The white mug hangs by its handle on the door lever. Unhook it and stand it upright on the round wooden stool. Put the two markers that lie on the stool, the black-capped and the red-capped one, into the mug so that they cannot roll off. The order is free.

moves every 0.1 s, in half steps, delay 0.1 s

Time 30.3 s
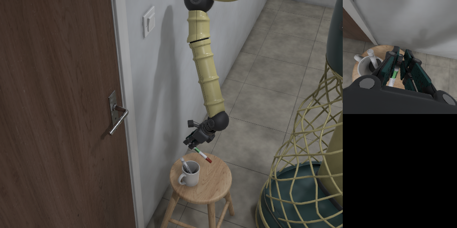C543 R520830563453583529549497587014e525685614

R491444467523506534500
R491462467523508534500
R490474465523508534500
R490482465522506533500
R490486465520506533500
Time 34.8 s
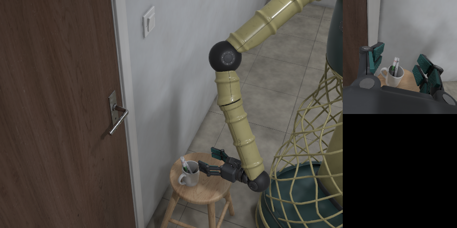C543 R536817525422519560561500579080e546708551

hold
hold
hold
hold
hold
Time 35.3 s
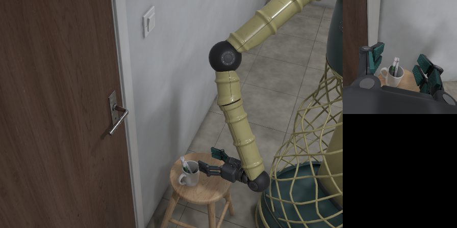C543 R536817525422519560561500579080e546708551

done
